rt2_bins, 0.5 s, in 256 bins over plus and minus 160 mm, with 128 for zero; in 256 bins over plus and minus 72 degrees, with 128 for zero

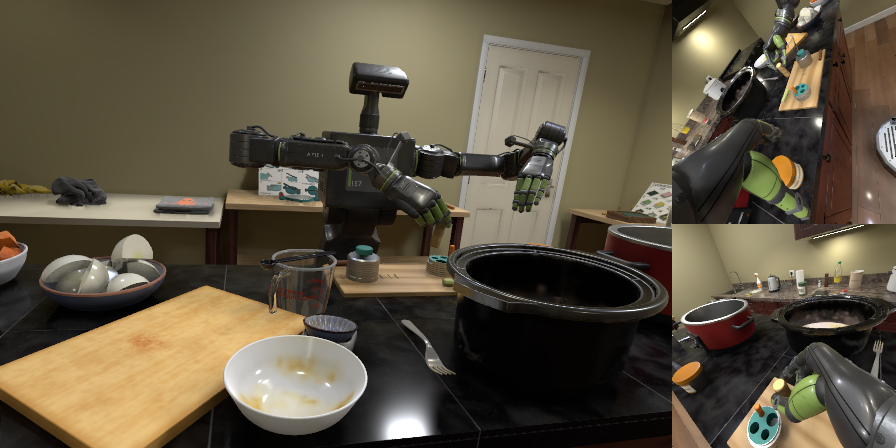R 529 39 149, -17 70 -69, 96 26 4, 9, tips 16 30 124, 15 62 125, 7 45 64, -10 43 57, -22 41 52. L 378 358 171, 0 0 -100, -64 77 0, 96, tips 15 12 123, 21 -106 124, 4 -106 125, -13 -107 122, -28 -104 102. Base. Camera 1348 -400 325, -95 23 -22, 21 97 8

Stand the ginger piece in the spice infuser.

0 108 146 129 152 134 130 255 128 126 129 128 130 129 128 128 128 128 128 128 128 129 127 128 128 128 128 128 128 0 128 128 128 128 128 128 128 128 128 128 128 128 128 128 128 128 128 128
